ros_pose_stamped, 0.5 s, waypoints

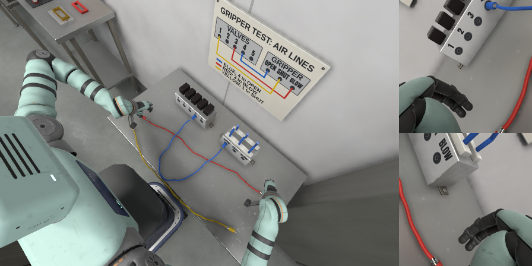R 504 -371 64, 6 -15 -99, 93 37 0, 36, tips 13 15 104, 18 64 105, 3 63 105. L 379 275 63, 1 16 -99, -100 0 -1, 36, tips 13 -16 104, 18 -64 106, 4 -64 105. Base. Camera 199 -226 882, 33 27 -91, 71 -71 5
right_pose: {position: {x: 0.5037, y: -0.3708, z: 0.0638}, orientation: {x: 0.560, y: 0.824, z: -0.045, w: 0.066}}
right_gripper: {position: 0.0355}
right_thumb: {thumb_x: 0.0127, thumb_y: 0.0153, thumb_z: 0.1043}
right_index: {index_x: 0.0176, index_y: 0.0636, index_z: 0.1053}
right_middle: {middle_x: 0.0033, middle_y: 0.0632, middle_z: 0.1052}
left_pose: {position: {x: 0.3786, y: 0.2750, z: 0.0635}, orientation: {x: -0.704, y: 0.705, z: 0.055, w: 0.059}}
left_gripper: {position: 0.0355}
left_thumb: {thumb_x: 0.0128, thumb_y: -0.0155, thumb_z: 0.1042}
left_index: {index_x: 0.0179, index_y: -0.0636, index_z: 0.1056}
left_middle: {middle_x: 0.0037, middle_y: -0.0637, middle_z: 0.1053}
base: {forward: 0.0000, left: 0.0000, turn_left: 0.000}

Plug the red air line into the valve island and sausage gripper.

right_pose: {position: {x: 0.5094, y: -0.3850, z: 0.0378}, orientation: {x: 0.623, y: 0.779, z: -0.047, w: 0.062}}
right_gripper: {position: 0.0354}
right_thumb: {thumb_x: 0.0126, thumb_y: 0.0154, thumb_z: 0.1044}
right_index: {index_x: 0.0173, index_y: 0.0640, index_z: 0.1050}
right_middle: {middle_x: 0.0033, middle_y: 0.0632, middle_z: 0.1057}
left_pose: {position: {x: 0.3687, y: 0.2820, z: 0.0375}, orientation: {x: -0.774, y: 0.629, z: 0.061, w: 0.049}}
left_gripper: {position: 0.0363}
left_thumb: {thumb_x: 0.0130, thumb_y: -0.0157, thumb_z: 0.1042}
left_index: {index_x: 0.0178, index_y: -0.0636, index_z: 0.1055}
left_middle: {middle_x: 0.0037, middle_y: -0.0646, middle_z: 0.1053}
base: {forward: 0.0004, left: -0.0009, turn_left: 0.001}
